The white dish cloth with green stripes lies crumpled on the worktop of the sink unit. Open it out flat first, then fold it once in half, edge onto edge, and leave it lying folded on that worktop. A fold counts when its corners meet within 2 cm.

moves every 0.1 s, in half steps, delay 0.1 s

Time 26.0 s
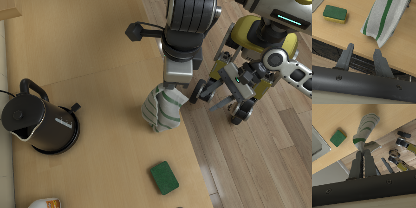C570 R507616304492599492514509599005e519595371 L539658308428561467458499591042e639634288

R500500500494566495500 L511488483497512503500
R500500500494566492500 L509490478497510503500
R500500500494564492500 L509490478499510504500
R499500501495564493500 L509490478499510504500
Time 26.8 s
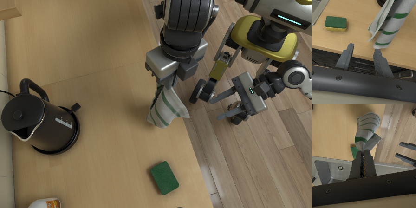C570 R507616304494599491586509550004e518595372 L543653300421557475470500595042e651635285

R500498500497532497500e506490505 L505496488
R500500500499522499500 L504496493500502500500
R500500500499514499500e504490504 L501496496500502500500
hold
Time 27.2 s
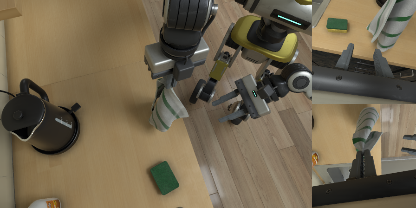C570 R507616304495599491594508534004e519593373 L544652299421556476471500596042e653635285

hold
hold
hold
hold
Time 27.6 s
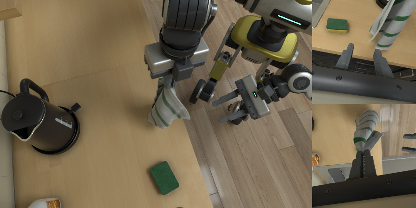C570 R507616304495599491594508534004e520593373 L544653298421556476472500596042e653635285

hold
hold
hold
hold
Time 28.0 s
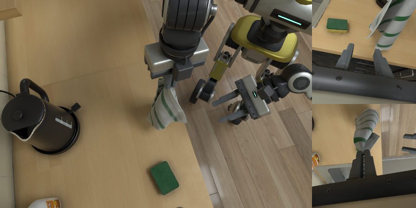C570 R507616304495599491594508534004e519593373 L544653299421556476471500596042e653635285

hold
hold
hold
hold
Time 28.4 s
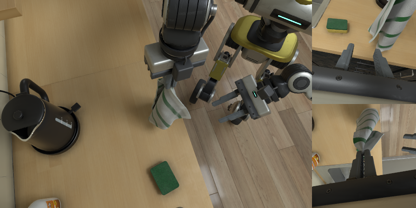C570 R507616304495599491594508534004e519593373 L544653299421556476472500596042e653635285

hold
hold
hold
hold
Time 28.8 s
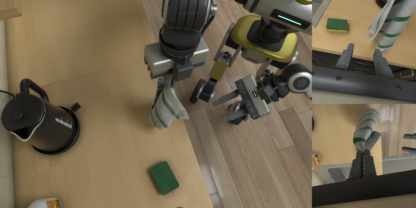C570 R507616304495599491594508534004e519593373 L544653299421556476472500596042e653635285

hold
hold
hold
hold
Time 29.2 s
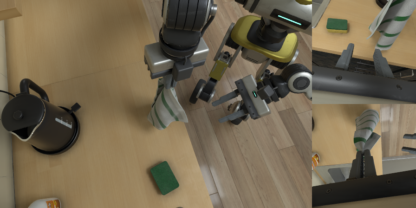C570 R507616304495599491594508534004e519593373 L544653299421556476472500596042e653635285

hold
hold
hold
hold
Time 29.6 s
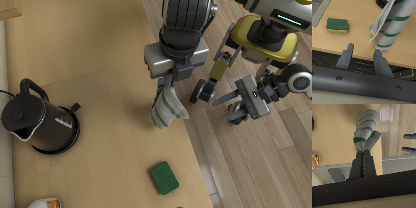C570 R507616304495599491594508534004e519593373 L544653299421556476472500596042e653635285

hold
hold
hold
hold
hold
